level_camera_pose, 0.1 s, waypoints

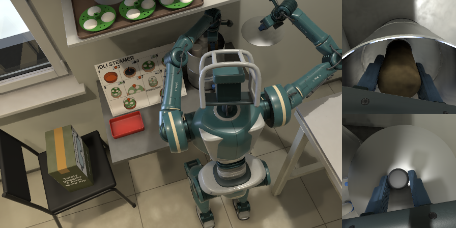R 318 1154 1179, -28 86 41, 82 0 57, 31. L 75 1268 1184, 0 100 0, -8 0 -100, 49. Base. Camera 1491, -9 84 53, 99 11 0
R579789545472586541582500557031 L519817546500600500492500400049 B500500500

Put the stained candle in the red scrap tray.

R580789545471586542582500557000 L519817546500600500541500409039
